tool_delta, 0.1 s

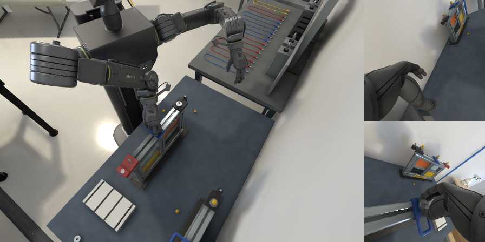R -84 693 382, 1 100 -1, 18 -1 -98, 15, tips 5 35 103, 24 57 107, 5 67 110, -9 34 56, -18 33 50. L 241 624 608, 0 100 0, -43 0 90, 62, tips 13 -2 104, 20 -76 105, 5 -77 105, -8 -33 56, -18 -33 50. Base. Camera 965, 2 86 51, 100 -2 0

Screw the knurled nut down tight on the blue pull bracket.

R493500500500499503485t511520491i495488497m500480495r500500500l500500500 L502500499500500500500t500500500m500500500r500500500l500500500 B500500500
